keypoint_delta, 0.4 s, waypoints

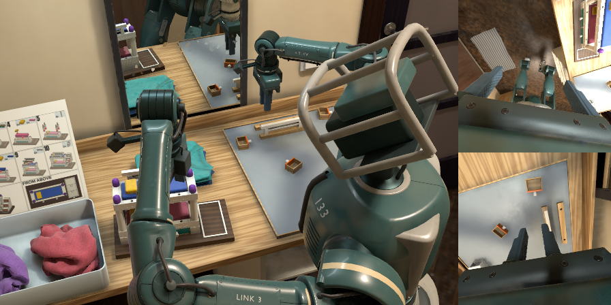R 97 1036 1430, -1 100 0, -29 0 96, 26. L -125 770 767, 0 100 0, 28 0 96, 110. Base. Camera 1205, -1 65 76, 100 1 0

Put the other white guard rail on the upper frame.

R544545543502500502500499502 L500500500 B500500500
